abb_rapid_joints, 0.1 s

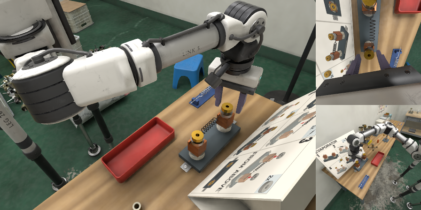R joints 24 109 -90 90 109 -90 153, 743 213 112, 0 0 -100, -100 -6 0, 46. Torso joints 530. Camera 870 -199 527, -48 53 -70, 80 60 -10
MoveAbsJ [23.5,108.7,-90.2,89.9,108.6,-89.6,153.0], vmax, fine, tool0;
g_MoveTo 45.9;
Set_torso [530.2];

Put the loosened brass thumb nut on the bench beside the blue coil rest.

MoveAbsJ [23.6,108.3,-90.5,90.3,108.1,-89.2,153.2], vmax, fine, tool0;
